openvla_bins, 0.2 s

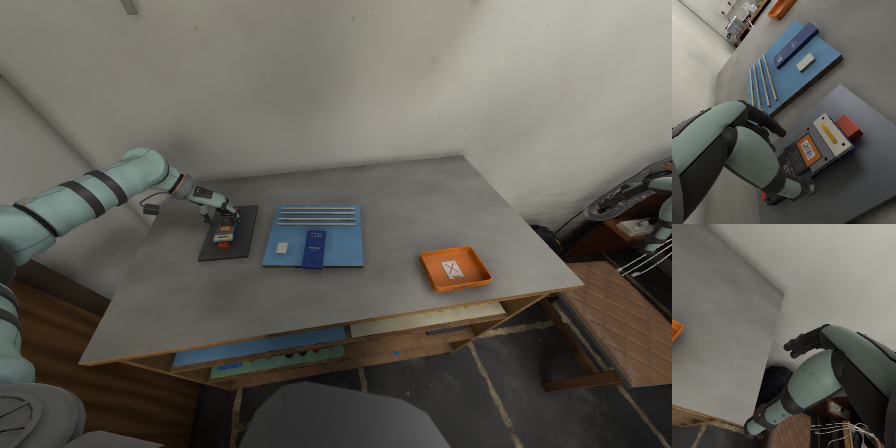R 488 -1 375, 2 66 75, 15 -75 65, 81, tips 13 -10 103, 18 89 104, 3 90 105. L -310 -8 624, 2 66 75, -98 14 -10, 40, tips 13 -3 104, 12 -75 105, 5 -36 62. Base. Head 8 41. Camera 509, -2 -66 -75

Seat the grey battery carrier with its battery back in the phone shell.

128 128 128 128 128 128 255 128 128 128 128 128 128 128 128 128 128 128 128 126 87 81 124 128 128 128 128 128 128 128 128 128 128 128 128 128 128
